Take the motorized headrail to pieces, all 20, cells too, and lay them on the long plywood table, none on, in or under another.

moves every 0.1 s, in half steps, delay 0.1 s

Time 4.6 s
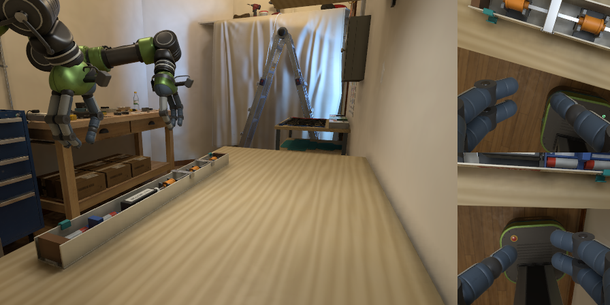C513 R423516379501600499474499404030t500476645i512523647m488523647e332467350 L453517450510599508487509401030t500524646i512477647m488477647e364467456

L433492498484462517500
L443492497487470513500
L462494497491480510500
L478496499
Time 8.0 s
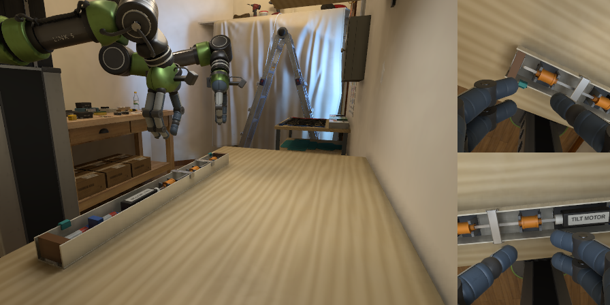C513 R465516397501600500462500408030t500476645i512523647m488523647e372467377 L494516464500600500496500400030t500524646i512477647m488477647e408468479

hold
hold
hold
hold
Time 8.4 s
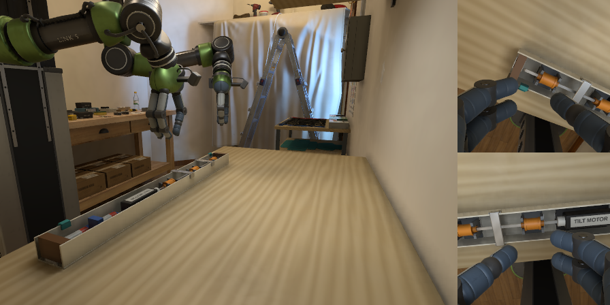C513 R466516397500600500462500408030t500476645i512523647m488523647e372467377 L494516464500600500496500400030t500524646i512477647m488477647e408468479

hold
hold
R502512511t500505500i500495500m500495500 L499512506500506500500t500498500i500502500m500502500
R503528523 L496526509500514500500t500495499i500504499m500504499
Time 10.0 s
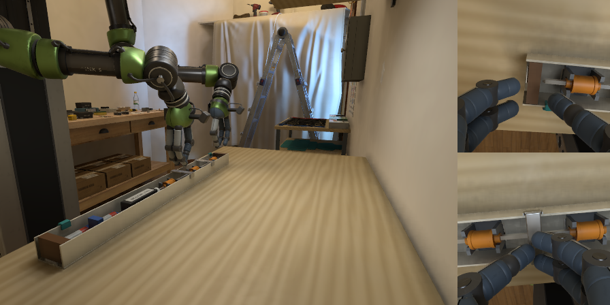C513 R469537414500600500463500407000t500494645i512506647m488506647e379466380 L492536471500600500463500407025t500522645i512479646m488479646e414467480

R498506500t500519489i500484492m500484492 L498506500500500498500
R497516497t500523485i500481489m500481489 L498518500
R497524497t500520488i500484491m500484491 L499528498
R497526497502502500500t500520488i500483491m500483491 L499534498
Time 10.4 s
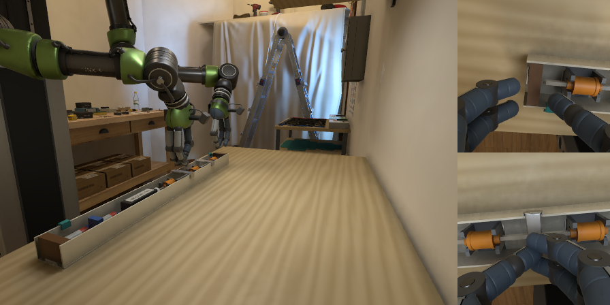C513 R469539414500600500463500407000t500499642i512501645m488501645e379466380 L492538471500600500463500407025t500522645i512479646m488479646e414467480

R498524500 L500534498
R498524500 L498532500
R498518500500500500500 L498524500
hold
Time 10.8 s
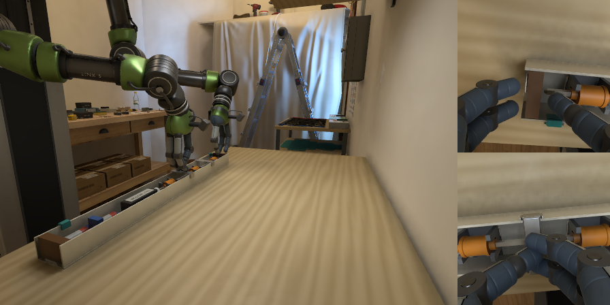C513 R469542414500600501462501407000t500500642i512501645m488501645e380466380 L492544471500600500463500407025t500522645i512479646m488479646e415467480

hold
hold
hold
hold
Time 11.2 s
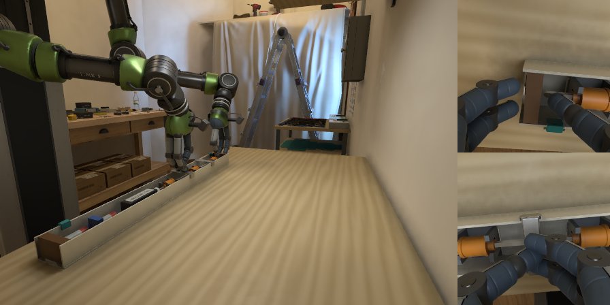C513 R469542414500600501462501407000t500500642i512501644m488501644e380466380 L492545471500600500463500407025t500522645i512479646m488479646e416467480

hold
hold
L502500500
hold
R498516501
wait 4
Lt500497500i500503500m500503500
Lt500496500i500504500m500504500
Li500504500m500504500
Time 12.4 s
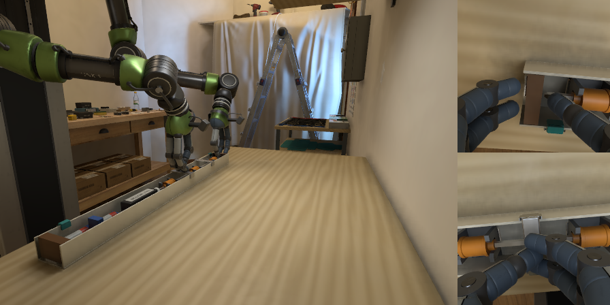C513 R469542414500600501462501407000t500500642i512501644m488501644e380466380 L492545471500600500463500407021t500520645i512481646m488481646e416467480

Lt500496500i500504500m500504500
Lt500496500i500504500m500504500
Li500504500m500504500
Lt500496500i500504500m500504500
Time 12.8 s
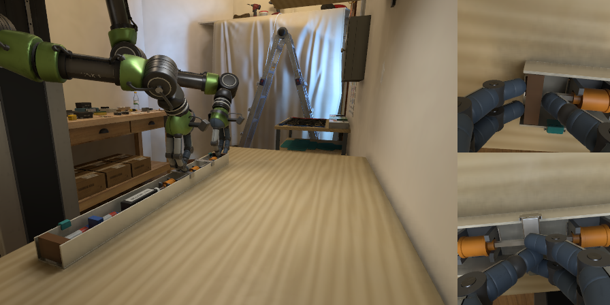C513 R469542414500600501462501407000t500500642i512501644m488501644e380466380 L492545471500600500463500407012t500515645i512486647m488486647e416467480

Lt500496500i500501500m500499500
Lt500494498i500505498m500505498
Lt500487493i500511495m500511495
Lt500481490i500516493m500517493
L501494502
L500484502
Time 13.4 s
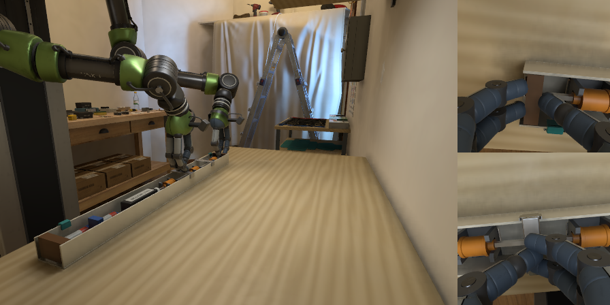C513 R469542414500600501462501407000t500500642i512501644m488501644e380466380 L492545471500600500463500407009t500513644i512487646m488487646e416467480

L500466500
L500452500
L500448500
L500450500
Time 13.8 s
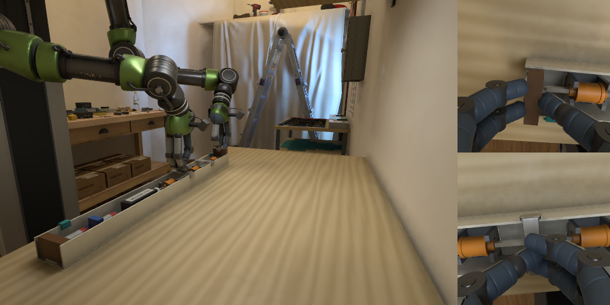C513 R469542414500600501462501407000t500500642i512501644m488501644e380466380 L492538471501600500463500407008t500512644i512487646m488487646e414467480

L500464500
L500480500
hold
hold
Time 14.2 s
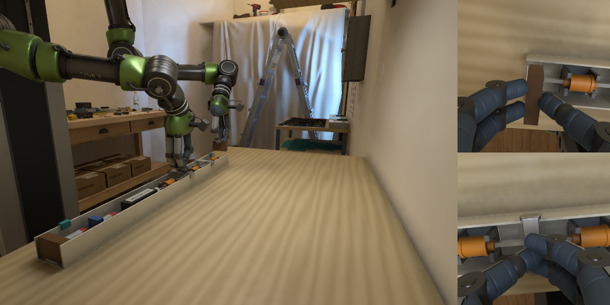C513 R469542414500600501462501407000t500500642i512501644m488501644e380466380 L492534471500600500463500407008t500512644i512487646m488487646e413467480

hold
L517498514500496500500
L538496530500490500500
L567492553500482500500
L590492571500476500500
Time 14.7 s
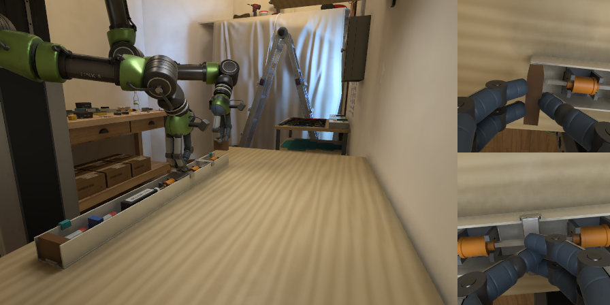C513 R469542414500600501462501407000t500500642i512501644m488501644e380466380 L495534474500600500465500406008t500512644i512487646m488487646e418467480

L603490583500472500500
L610492588500472500500
L612494589500470500500
L610498588500470500500
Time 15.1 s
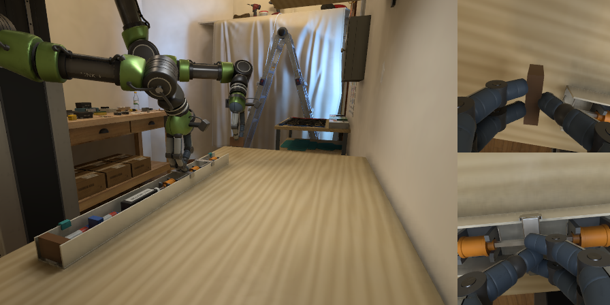C513 R469542414500600501462501407000t500500642i512501644m488501644e380466380 L514532488500600500482500402008t500512644i512487646m488487646e435463486

L595514576502474500500
L574534559502480500500
L545554536
L520566517500494498500
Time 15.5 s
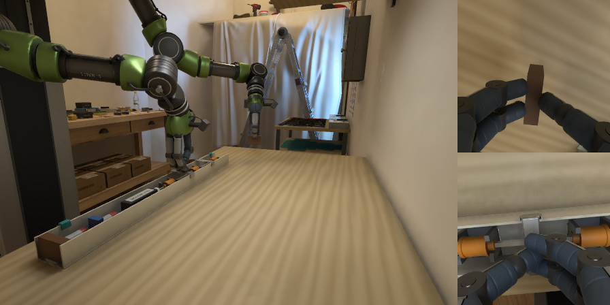C513 R469542414500600500462500407000t500500642i512501644m488501644e380466380 L527536499499600500494500400008t500512644i512487646m488487646e451455493

L505560505
L500548502
L500528500
hold
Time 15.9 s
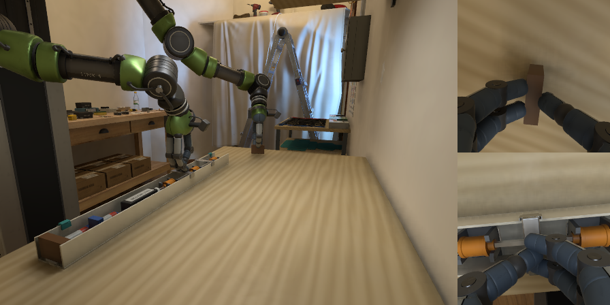C513 R469542414500600500462500407000t500500642i512501644m488501644e380466380 L528545500500600500496500400008t500512644i512487646m488487646e456451495

hold
hold
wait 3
L498500500
hold
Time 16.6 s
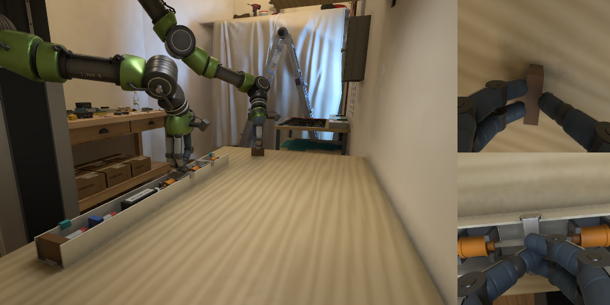C513 R469542414500600501462500407000t500500642i512501644m488501644e380466380 L528546500500600500496500400008t500512644i512487646m488487646e456451495

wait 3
L500502500t500489495i500510496m500510496
Lt500497499i500503499m500503499
Lt500501500i500499500m500499500
L498500500t500502500i500497500m500497500
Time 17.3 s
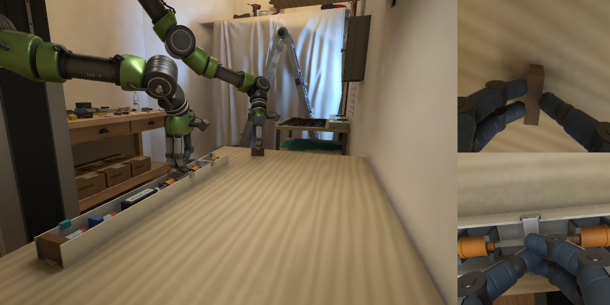C513 R469542414500600501462501407000t500500642i512501644m488501644e380466380 L528546500500600500496500400011t500514644i512486646m488486646e456451495

L498488500t500503500i500496500m500496500
L498474500t500505500i500494500m500495500
L500460500t500507500i500494500m500494500
L500456500t500506501
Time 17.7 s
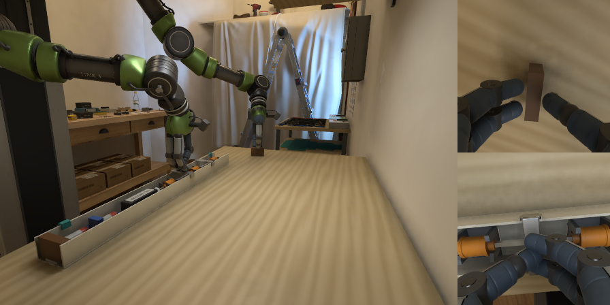C513 R469542414500600500462500407000t500500642i512501644m488501644e380466380 L528543500500600500496500400021t500519644i512481646m488481646e454453494

L498468500
hold
Lm500499501
L500498500t500501500
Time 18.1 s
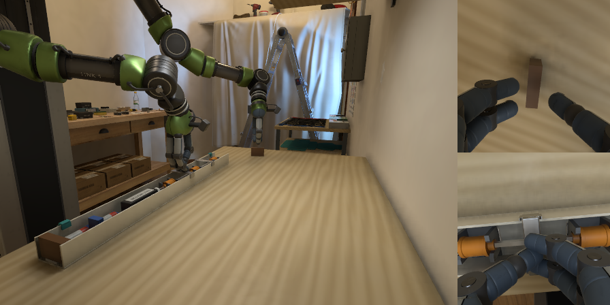C513 R469542414500600501462500407000t500500642i512501644m488501644e380466380 L528539500500600500496500400028t500523645i512478646m488478647e452454493

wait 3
Lt500494500i500489500m500509499
Li500483502m500509500
Li500482502
Li500483500m500504500
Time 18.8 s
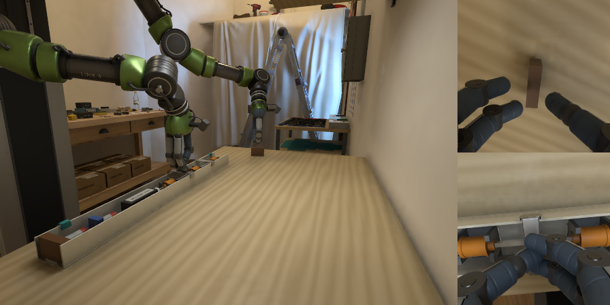C513 R469542414500600501462500407000t500500642i512501644m488501644e380466380 L528539500500600500496500400026t500518645i512464648m488485647e452454493

Li500486499
hold
hold
hold
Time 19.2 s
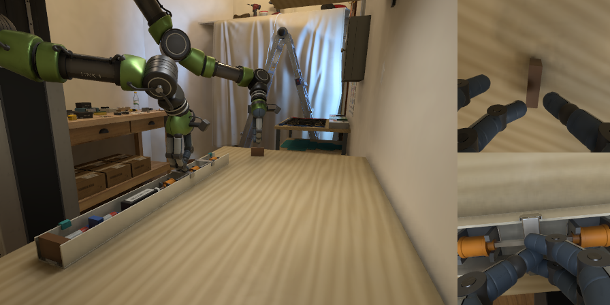C513 R469542414500600501462500407000t500500642i512501644m488501644e380466380 L528539500500600500496500400031t500517645i512451647m488487647e452454493

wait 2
L482498488500492500500
L461498472500482500500
L429496452500470500500
L406494436500460500500
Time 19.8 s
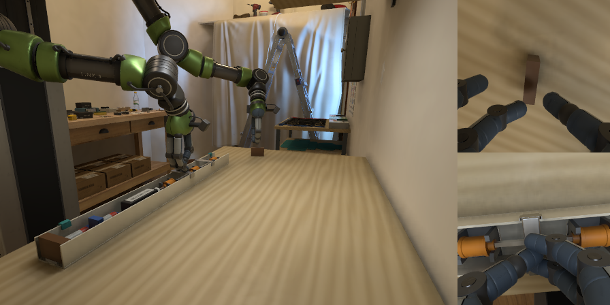C513 R469542414500600500462500407000t500500642i512501644m488501644e380466380 L525539497500600500501500400031t500517645i512451647m488487647e444459490

L389492424500454500500
L382492418500450500500
L381492415500448500500
L382492416500448500500
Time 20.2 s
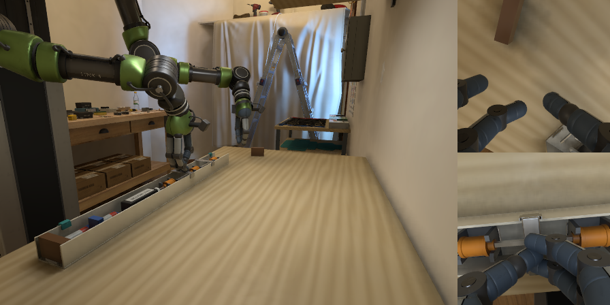C513 R469542414500600501462501407000t500500642i512501644m488501644e380466380 L508537485500600501526501404031t500517645i512451647m488487647e418467482

L384494418498448500500
L391498424498452500500
L415520442498464500500
L445540464500478500500
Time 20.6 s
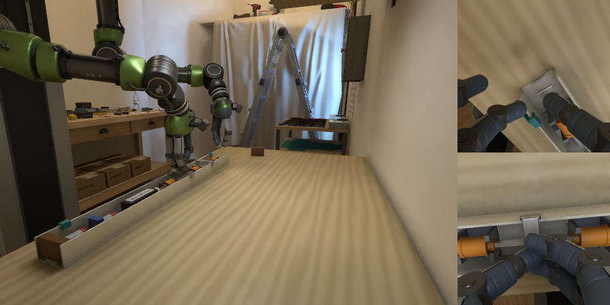C513 R469542414500600501462501407000t500500642i512500644m488500644e380466380 L488537471500600500554500416031t500517645i512451647m488487647e394467478

L475550484500488500500
L491546494
L498532500
hold
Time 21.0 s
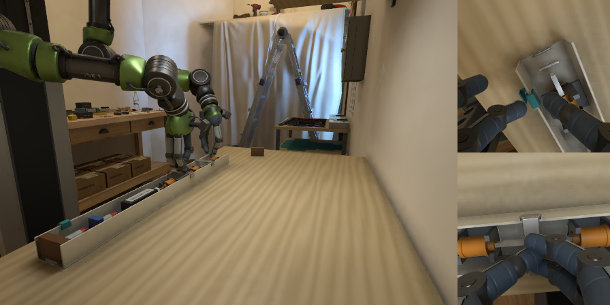C513 R469542414500600501462501407000t500500642i512501644m488500644e380466380 L485544469500600500559500419031t500517645i512451647m488487647e391467478

L500506500
hold
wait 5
Lt500492500m500502500
Lm500511496
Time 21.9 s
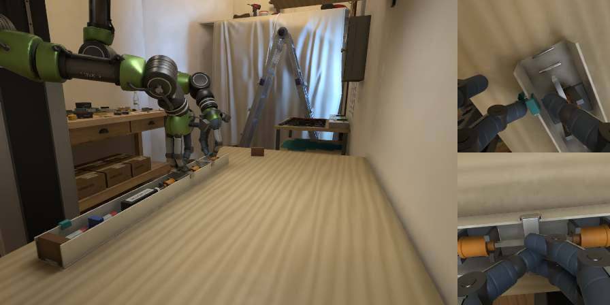C513 R469542414500600501462501407000t500500642i512500644m488500644e380466380 L485545469500600500559500419031t500517645i512451647m488487647e391467478

Lt500492500
Lt500495499m500509496
Lt500492498
Lt500490497
Lt500488496
Lt500487495
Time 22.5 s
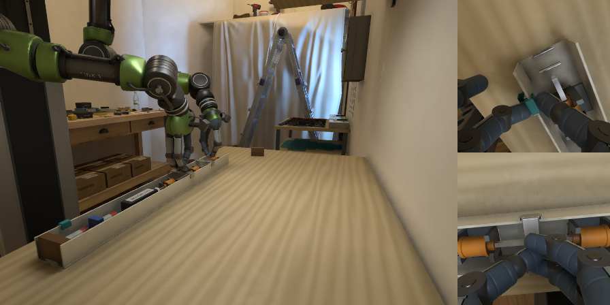C513 R469542414500600501462501407000t500500642i512500644m488500644e380466380 L485545469500600500559500419021t500509646i512451647m488491645e391467478

Lt500487494
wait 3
L499494504
L499488504
L499478504
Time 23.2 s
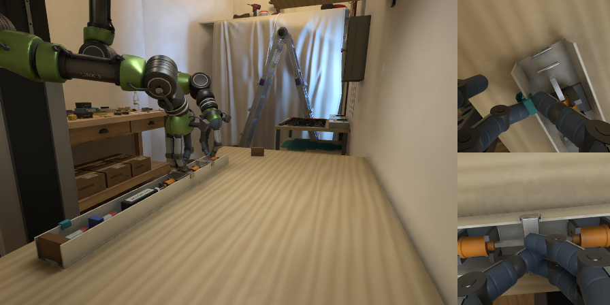C513 R469542414500600501462501407000t500500642i512500644m488500644e380466380 L485545469500600500559500419020t500508645i512451647m488490646e391467478

L498468501
L498464501
L500464502
L502474500t500505501
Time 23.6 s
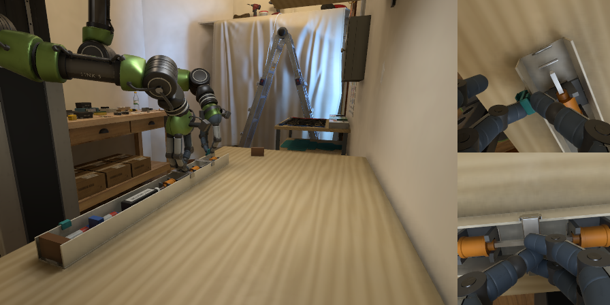C513 R469542414500600501462501407000t500500642i512500644m488500644e380466380 L484539469500600500559500419018t500505644i512451647m488488646e390467478

Lt500508501
L500494500t500509501
hold
Lt500497499
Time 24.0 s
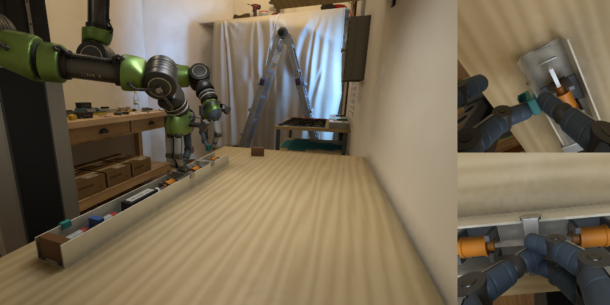C513 R469542414500600501462501407000t500500642i512500644m488500644e380466380 L484537469500600500559500419025t500515646i512451647m488495644e390466478

Lt500490498
hold
Lt500492499
L504500501t500491498
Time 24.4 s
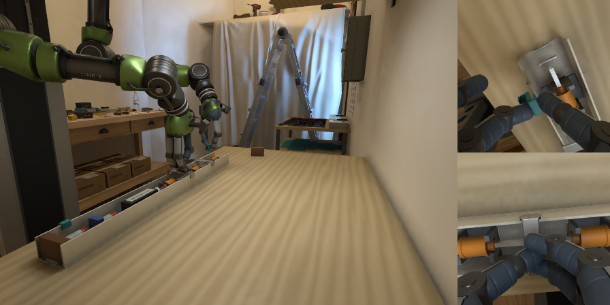C513 R469542414500600501462501407000t500500642i512500644m488500644e380466380 L484537469500600500559500419022t500511646i512451647m488493644e390466478

L522498501t500489497
L546496505t500487495
L583494508t500487493
L610492512t500490495
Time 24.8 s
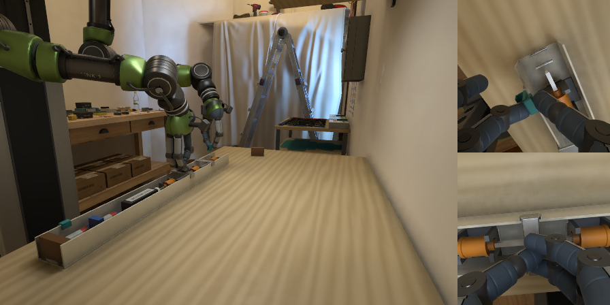C513 R469542414500600501462501407000t500500642i512500644m488500644e380466380 L489537469500600500559500419019t500506646i512451647m488489646e396467478

L633490514
L641490514
L643492514
L639498513499500498500
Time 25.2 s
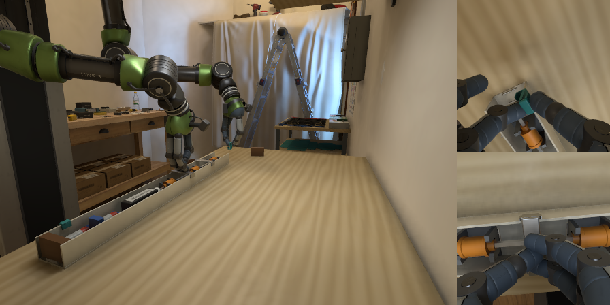C513 R469542414500600501462501407000t500500642i512500644m488500644e380466380 L509536471499600500559500419018t500505644i512451647m488488646e418467480

L620514513
L594532510
L558552508
L528564503
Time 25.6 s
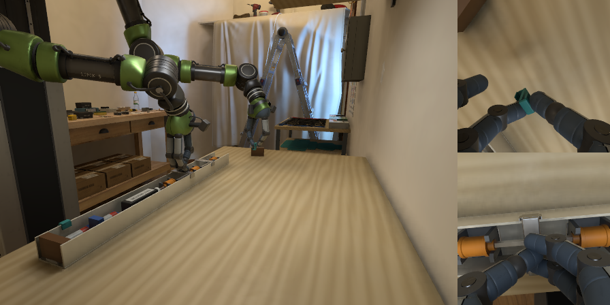C513 R469542414500600501462501407000t500500642i512500644m488500644e380466380 L529539473500600499559500419018t500505644i512451647m488488646e436462481

L508560500
L500548500
L500528500
hold
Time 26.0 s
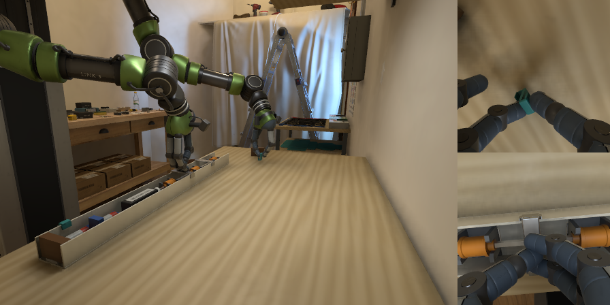C513 R469542414500600501462501407000t500500642i512500644m488500644e380466380 L531548474500600499559499419018t500505644i512451647m488488646e440461482

hold
hold
hold
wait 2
Lt500502500m500508497
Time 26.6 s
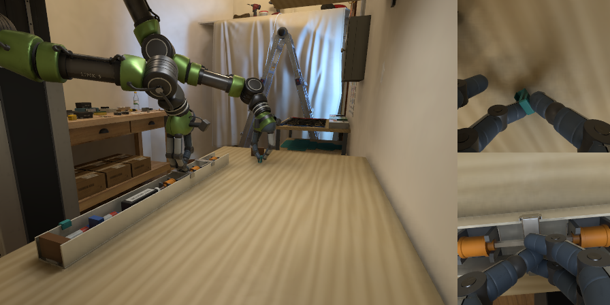C513 R469542414500600501462501407000t500500642i512500644m488500644e380466380 L531549474501600500559499419018t500505644i512451647m488488646e441461482

L498504500t500501500m500503499
Li500499500m500499500
L500500500t500500499i500497500m500497500
L500490500t500501499i500496500m500495500
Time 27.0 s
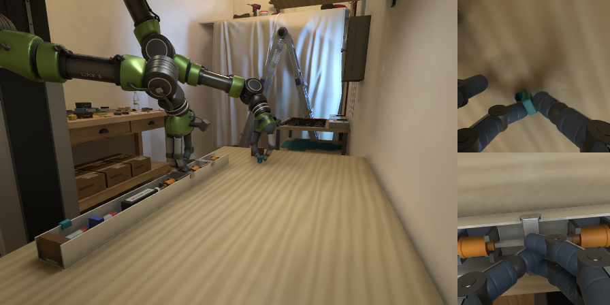C513 R469542414500600501462501407000t500500642i512500644m488500644e380466380 L531549474500600500559499419022t500508645i512450647m488487646e441461482

L500478502t500503500i500495500m500495501
L500462502t500522501i500488500m500480501
L500450502t500526501
L500448500i500495500
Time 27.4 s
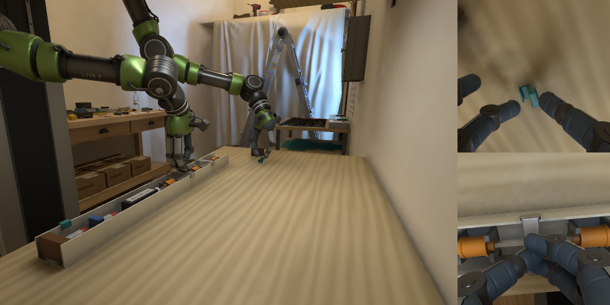C513 R469542414500600501462501407000t500500642i512500644m488500644e380466380 L531544474501600500559499419051t500524646i512440647m488472647e438462482

L498456500i500502500
L498472500t500504500i500505500
Li500506500
Li500507500
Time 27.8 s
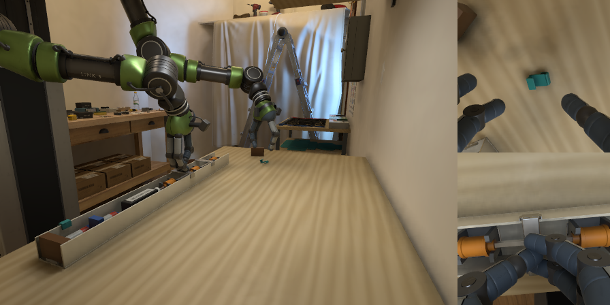C513 R469542414500600501462501407000t500500642i512500644m488500644e380466380 L531539474501600500559499419063t500535646i512443647m488466647e437462481

Li500507500
Li500507500
Li500507500
Li500507500
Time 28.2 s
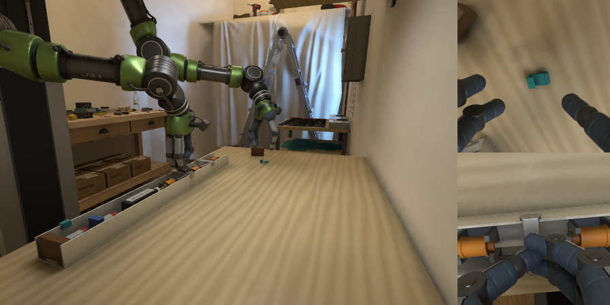C513 R469542414500600501462501407000t500500642i512500644m488500644e380466380 L531539474501600500559499419059t500535646i512451647m488466647e437462481

Lt500512500i500513500m500486500
Li500515501
Li500519498
Li500518497
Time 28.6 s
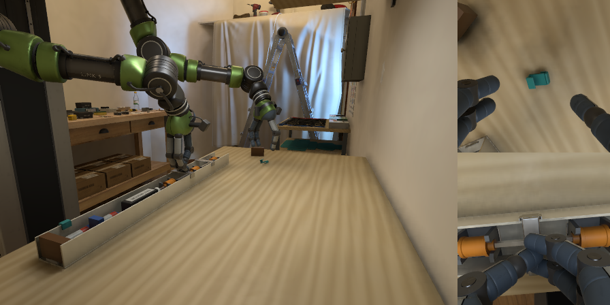C513 R469542414500600501462501407000t500500642i512500644m488500644e380466380 L531539474501600500559499419067t500546646i512469646m488453647e437462481

Li500518496
Lt500501500i500517495
Li500517494
Li500516493
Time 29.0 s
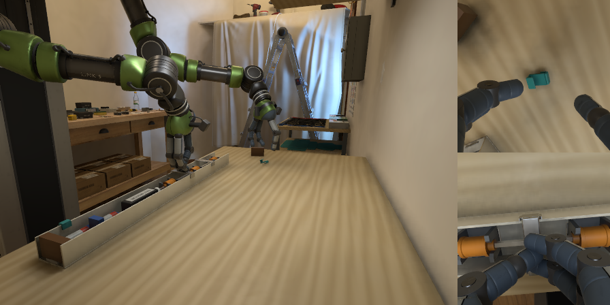C513 R469542414500600501462501407000t500500642i512500644m488500644e380466380 L531539474501600500559499419060t500547646i512487641m488453647e437462481

Li500516492
Li500515491
Li500514490
Li500513489
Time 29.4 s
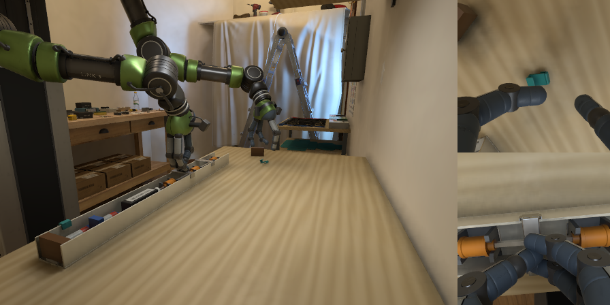C513 R469542414500600501462501407000t500500642i512500644m488500644e380466380 L531539474501600500559499419051t500547646i512506631m488453647e437462481

Li500512489
Li500511488
L498500500i500509489
R496506499 L484498490500498500500i500506490
